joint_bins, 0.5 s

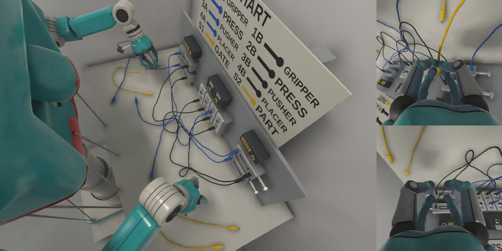R joints -10 22 -16 132 10 -91 -22, 333 -280 160, 44 1 -90, 63 71 31, 30, tips 0 -22 123, 22 0 123, 0 22 123, -22 0 123. L joints 2 28 -7 113 47 -85 -43, 390 263 155, 27 -41 -87, -37 79 -48, 8, tips 0 6 121, 8 0 122, 0 -15 123, -14 0 123. Torso joints 681. Base. Camera 237 -331 764, 26 40 -88, 91 -40 9

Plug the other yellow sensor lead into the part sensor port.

128 128 128 128 128 128 128 61 128 128 128 128 128 128 128 128 128 128 128 128 169 114 154 102 167 98 183 0 128 128 128 128 128 128 128 128 128 128 128 128 128 128 128 128
